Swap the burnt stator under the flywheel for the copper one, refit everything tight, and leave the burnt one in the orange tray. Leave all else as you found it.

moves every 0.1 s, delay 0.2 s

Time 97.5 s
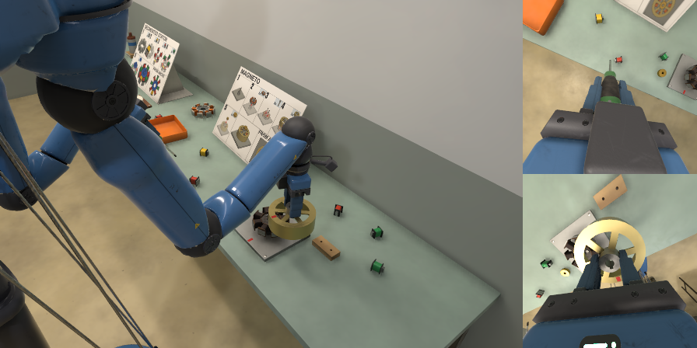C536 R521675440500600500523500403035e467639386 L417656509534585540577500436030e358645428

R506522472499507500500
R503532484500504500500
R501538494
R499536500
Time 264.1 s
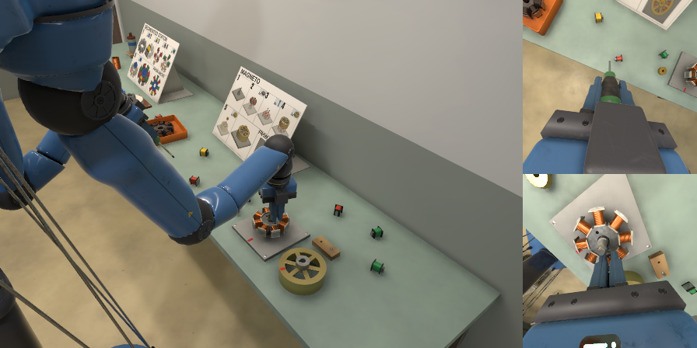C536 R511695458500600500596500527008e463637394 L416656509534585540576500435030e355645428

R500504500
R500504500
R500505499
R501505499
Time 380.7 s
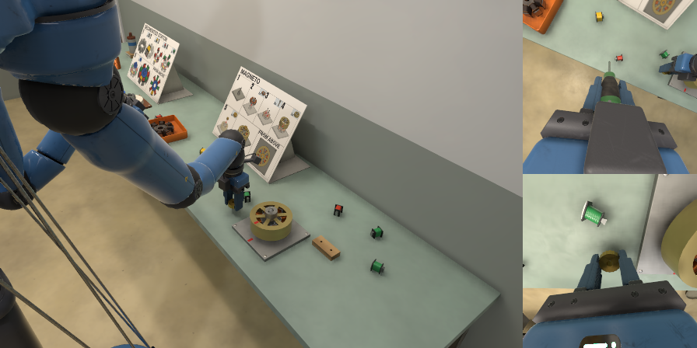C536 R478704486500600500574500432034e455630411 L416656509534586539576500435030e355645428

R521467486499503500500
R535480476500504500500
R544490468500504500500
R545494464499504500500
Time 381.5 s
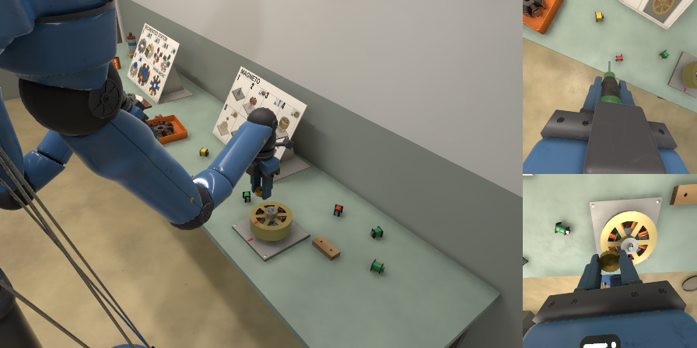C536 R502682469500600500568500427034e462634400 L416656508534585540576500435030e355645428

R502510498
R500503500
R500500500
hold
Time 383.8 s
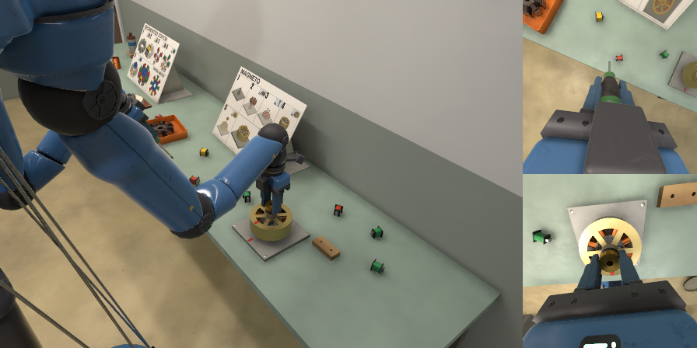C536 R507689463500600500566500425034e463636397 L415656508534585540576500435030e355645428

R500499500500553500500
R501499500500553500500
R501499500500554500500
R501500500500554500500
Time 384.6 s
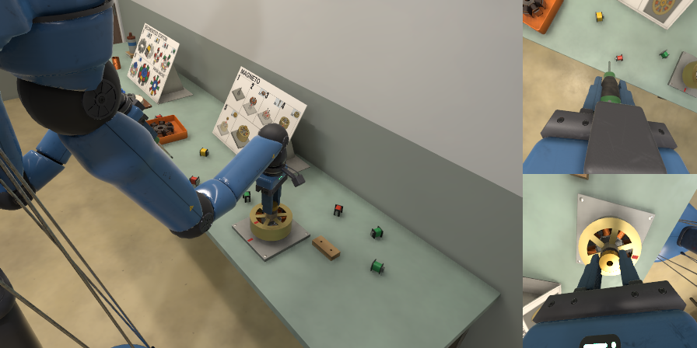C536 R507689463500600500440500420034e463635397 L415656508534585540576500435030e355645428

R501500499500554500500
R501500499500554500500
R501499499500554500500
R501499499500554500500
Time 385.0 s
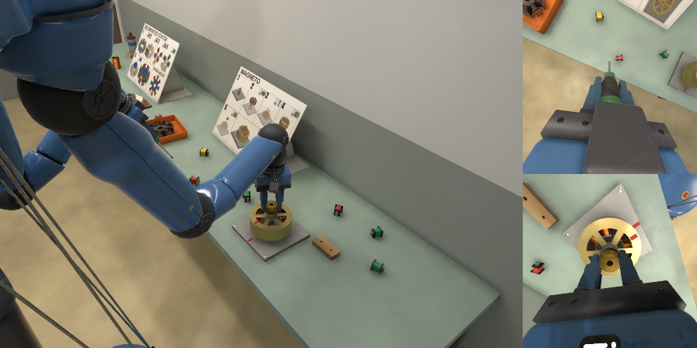C536 R506690464500600500400500500034e463636397 L415656508534585540576500435030e355645428

R501500499500554500500
R501500499500553500500
R501500499500553500500
R501500498500554500500
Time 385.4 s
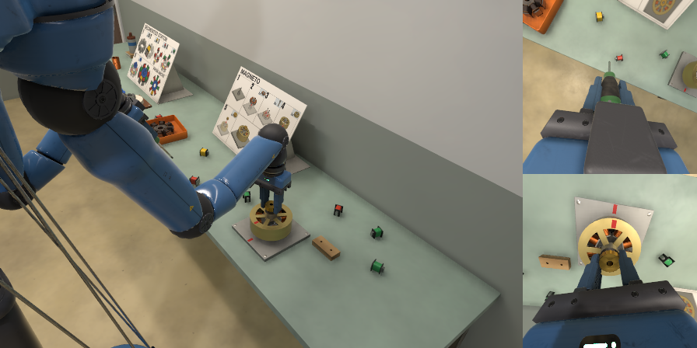C536 R507690464500600500425500566034e463636397 L415656509534585539576500435030e355645428

R501500498500554500500
R501500498500554500500
R501500498500554500500
R501500498500554500500
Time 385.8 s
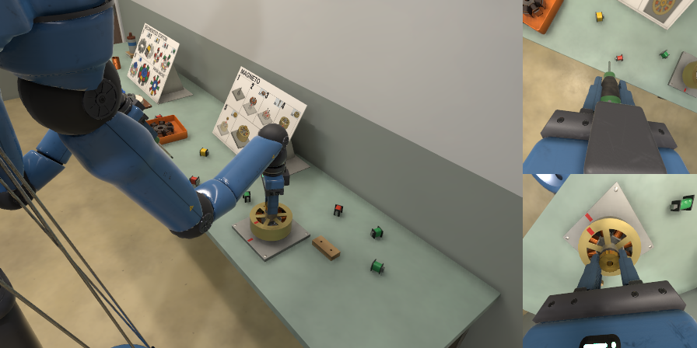C536 R507690464500600500497500600034e463636397 L415656509534585539576500435030e355645428

R500500498500554500500
R500500498500554500500
R500500498500554500500
R500500499500554500500
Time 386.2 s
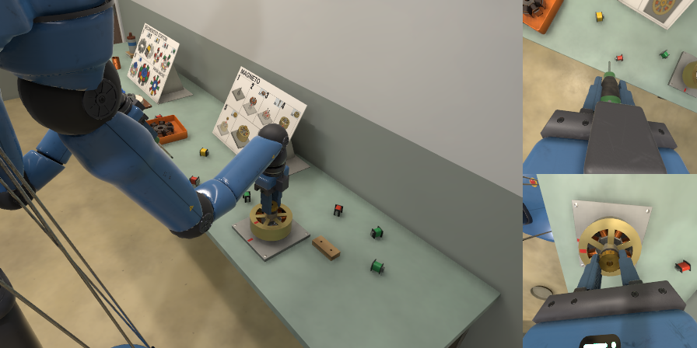C536 R507690464500600500571500570034e463636397 L415656509534585539576500435030e355645428

R500500499500554500500
R500500499500550500514
R500500499500531500509
hold
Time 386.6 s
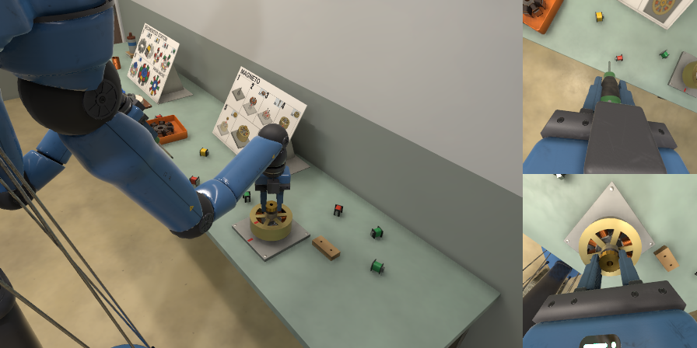C536 R507690463500600500600500495034e463636397 L415656509534585540576500435030e355645428

hold
R500500499500500500500
hold
R500500500500496500500
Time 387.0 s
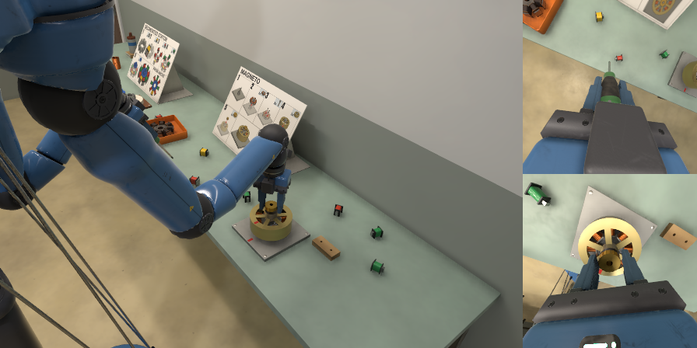C536 R507690463500600500595500469043e463636397 L416656508534585540576500435030e355645428

R500499500500477500500
R501499500500457500500
R501500500500448500500
R500500500500446500500
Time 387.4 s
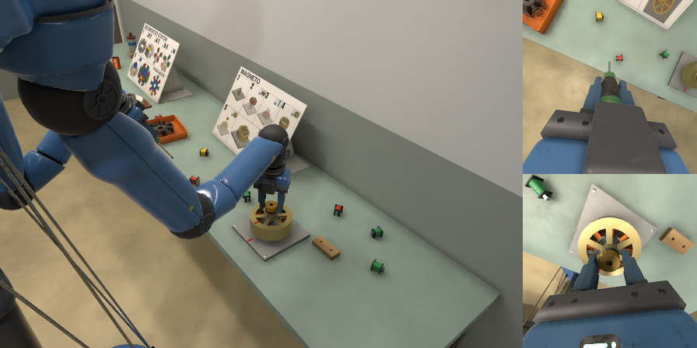C536 R507690463500600500599500483043e463636397 L415656508534585540576500435030e355645428

R499499500500446500500
R499499500500446500500
R500500500500446500500
R500500500500446500500
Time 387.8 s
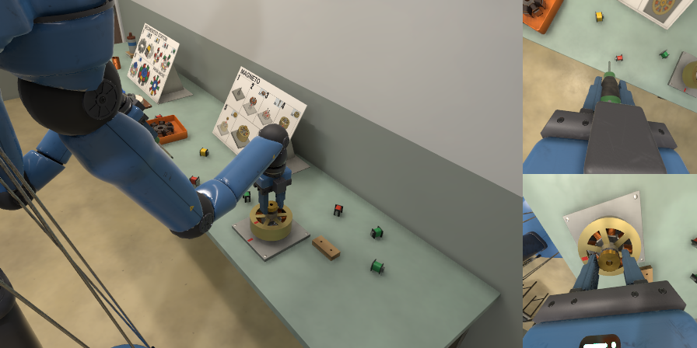C536 R507690463500600500580500560043e463636397 L415656508534585540576500435030e355645428

R500500500500446500500
R500500500500446500500
R500500499500446500500
R500499499500446500500
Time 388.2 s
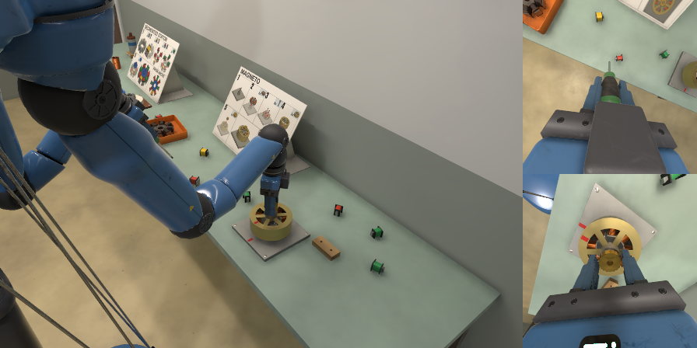C536 R507690464500600500510500599043e463636397 L415656508534585540576500435030e355645428

R500499500500446500500
R500500500500446500500
R500500500500446500500
R499500500499446500500
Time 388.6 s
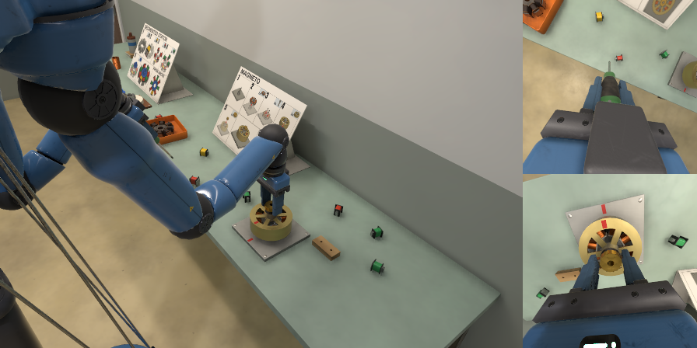C536 R507690464500600500434500575043e463636397 L415656508534585540576500435030e355645428

R499499500499446500500
R500499500500446500500
R500500500500447500500
R500500500500447500500
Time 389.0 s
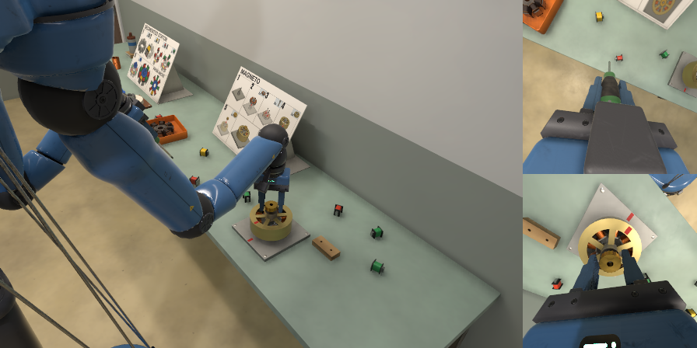C536 R507690463500600499400500502043e463635397 L415656508534585540576500435030e355645428

R500499500500446500500
R500499499500446500500
R500500499500446500500
R500500500500450500500
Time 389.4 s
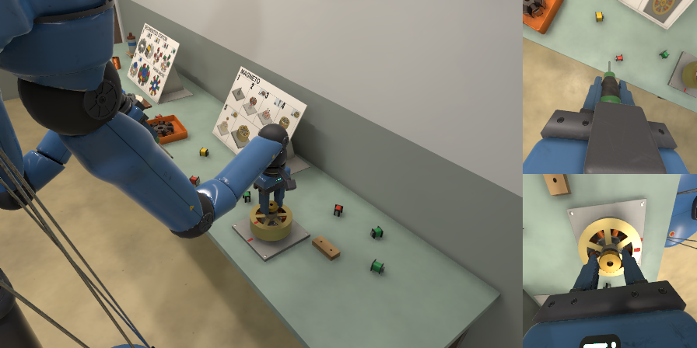C536 R507690463500600499430500428043e463635397 L415656508534585540576500435030e355645428

R500500500500469500500
R500500500500489500500
hold
R500499500500501500460
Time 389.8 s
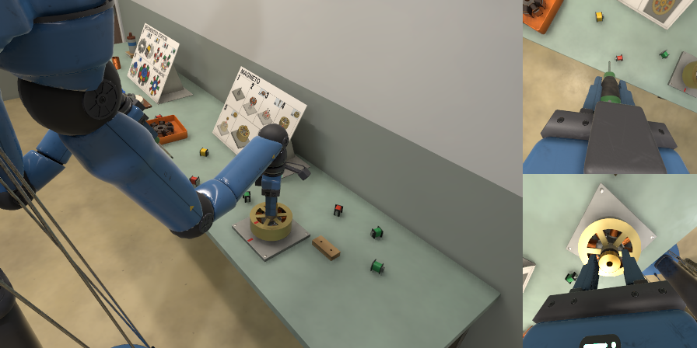C536 R507690463500600499491499400043e463636397 L415656508534585540576500435030e355645428

R500499500500501500460
R500500500500500500460
hold
R500500499500500500490
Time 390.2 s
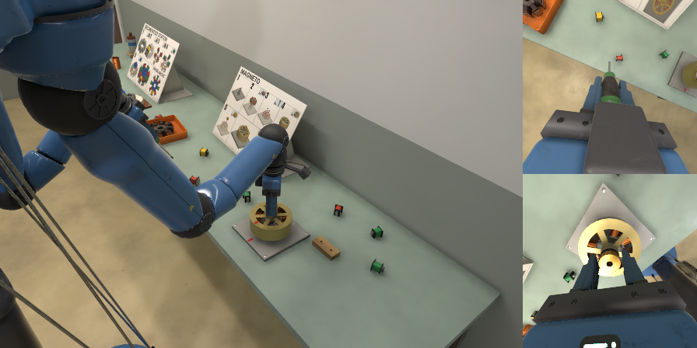C536 R507690463500600499492499400035e463635397 L415656508534585540576500435030e355645428

R500500499500500500490
R500500499500500500490
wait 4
R500500499500523500500
R500500499500546500500
R500500499500553500500
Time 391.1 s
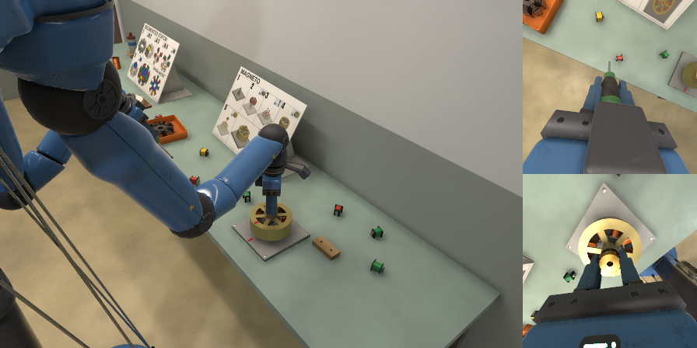C536 R507690463500600499492500400034e463635397 L415656509534585540576500435030e355645428

R500500499500554500500
R500500499500554500500
R500500500500554500500
R500500500500554500500
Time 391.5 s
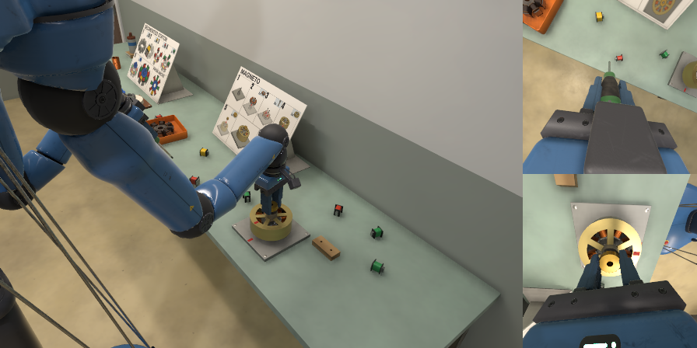C536 R507690463500600500426500433034e463636397 L415656509534585540576500435030e355645428

R500500500500554500500
R501500500500554500500
R501500500500554500500
R501500500500554500500
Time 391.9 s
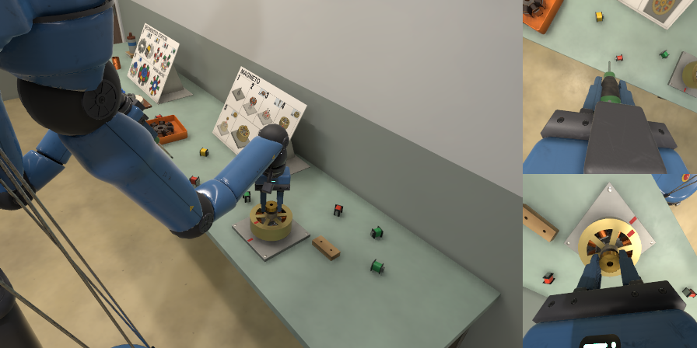C536 R506690463499600500400499509034e463636397 L415656508534585540576500435030e355645428

R501500500500554500500
R501500500500554500500
R501500499500554500500
R501500499500554500500
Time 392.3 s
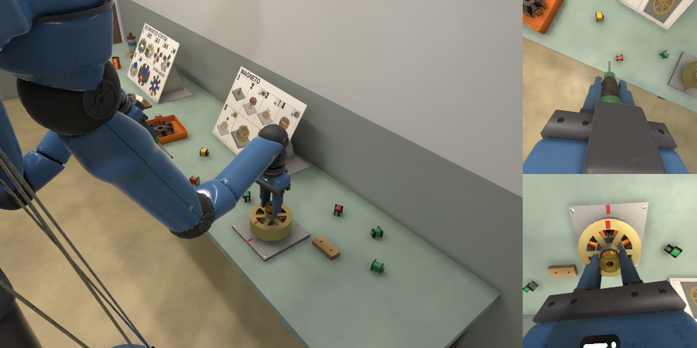C536 R506690464499600500439499579034e463636397 L415656508534585540576500435030e355645428

R501500499499554500500
R501500499499554500500
R501500499500554500500
R501500499499554500500
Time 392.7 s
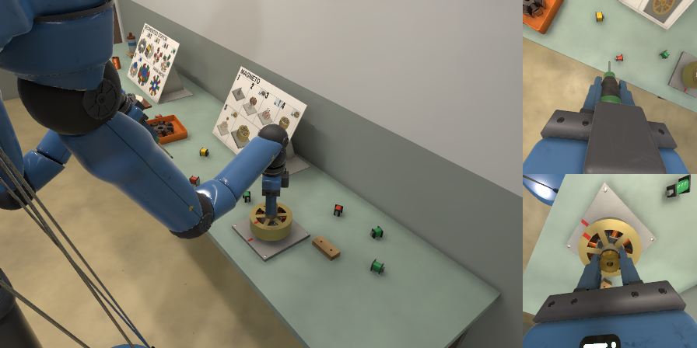C536 R507690464500600500526500596034e463636397 L415656509534585540576500435030e355645428

R501500499499555500500
R501500498500554500500
R501500498500554500500
R501500498499554500500
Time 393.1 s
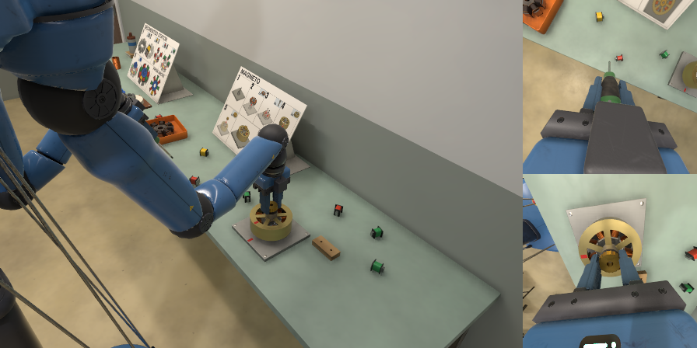C536 R507690464500600500589500546034e463636397 L415656509534585540576500435030e355645428

R501500498499551500515
R501500498500532500509
hold
hold
